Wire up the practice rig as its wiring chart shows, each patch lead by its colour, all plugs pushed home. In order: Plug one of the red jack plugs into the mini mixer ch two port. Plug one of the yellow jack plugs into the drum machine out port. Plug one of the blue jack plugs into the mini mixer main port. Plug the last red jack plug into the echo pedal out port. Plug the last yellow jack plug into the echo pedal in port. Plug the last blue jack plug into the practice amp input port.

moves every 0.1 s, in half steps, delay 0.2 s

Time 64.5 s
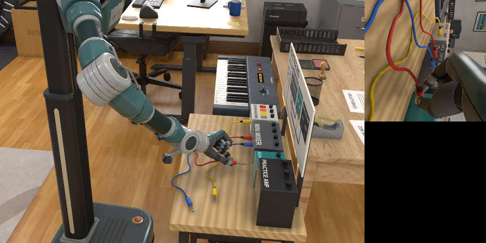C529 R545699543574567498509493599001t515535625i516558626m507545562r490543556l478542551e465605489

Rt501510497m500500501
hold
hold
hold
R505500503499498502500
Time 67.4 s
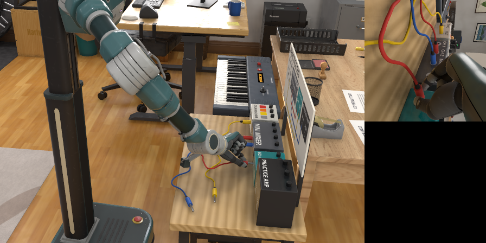C529 R553701543573568502504493600006t517532625i516561625m507545563r490543556l478542551e473604493

R478500504m500497505r500497504l502497504
Rt499500500m500498505r500498505l501498505
Rm500499504r500499505l500500503
Rr500500504l500501503
Rt500504500i501497500m499502504r500500503l501500502
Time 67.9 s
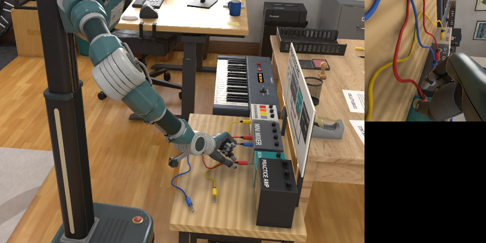C529 R547701544574567501505493600009t515529625i515565626m507542570r490540562l479539557e468605491

Rt500506500i501494500
R499496502t500506500
Rt500506500i500494500m500500501
Rt500505500i500495500
Rt500505500i501494500
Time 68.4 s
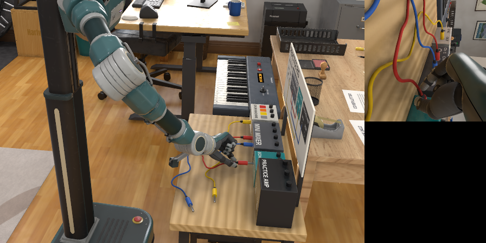C529 R547701544574567501505493600002t515535625i516559626m506544574r490540566l479539559e468605491

Rt500506500i501494500
R499498502t500505499i501495499
R502496501t500510497i501490497m500500498r500500498l500500499
R506496502t501515495i502485495m500500497r500500497l500500497
R511498502t501516495m500500497
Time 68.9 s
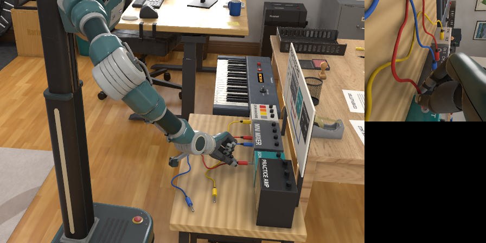C529 R547700543574567501505493600000t516539625i516555626m506543574r490540566l479539559e468605491

R517498500i503485495m500500497r500500497l501500497
R526496498m500500497r500500497l501501498
R533496498m500500497l501501498
R534496499i501485494m500500497r500500497l500500498
R543498498
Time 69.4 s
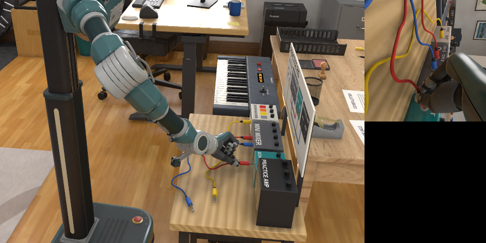C529 R549700543574568501505493600000t517539626i518554627m506544570r490540562l479540555e471604492

R548500497m500500497r500501497l500500498
R537500499
R520498499m500500497r500501498l500501498
R507496500
R500498500m500501498r500501498e489506495
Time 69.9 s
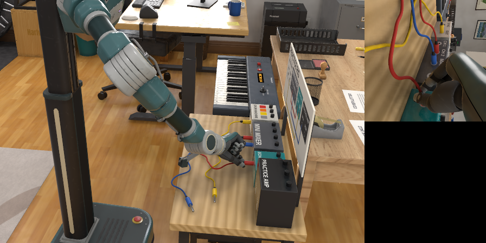C529 R554701543573568501505493600000t519538626i516555626m506544565r490541558l479540552e475604494

R494498501e481508492
R491498503m500501499l500501499e487504494
R491498503r499502499e495498497
Rt498513496i502488496e498500499
Rt499514495i502487496
